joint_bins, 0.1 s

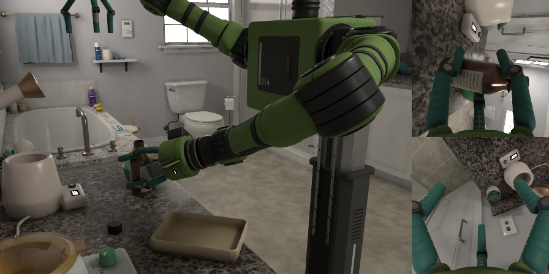R joints 125 36 -94 68 -69 115 -144, 503 -241 385, 0 0 -100, 0 100 0, 102. L joints 85 39 -122 126 -23 -45 39, 482 -14 99, 67 -67 -33, 48 5 88, 55. Torso joints 732. Camera 671 736 377, -42 -87 -26, -90 44 -1

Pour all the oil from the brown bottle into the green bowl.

128 128 128 128 128 128 128 255 130 124 128 127 131 125 123 124 128
